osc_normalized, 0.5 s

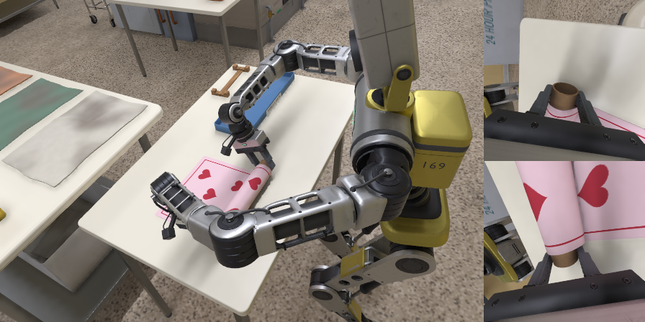R 363 -47 855, -44 12 -89, 86 -24 -46, 46. L 446 250 854, -44 12 -89, 86 -24 -45, 46. Base. Camera 137 688 1668, 27 -65 -71, -96 -25 -13

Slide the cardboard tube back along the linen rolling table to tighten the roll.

[-0.027, 0.005, -0.013, 0.018, 0.063, -0.002, 0.24, -0.029, 0.007, -0.007, 0.025, 0.064, -0.001, 0.24, 0.000, 0.000, 0.000]
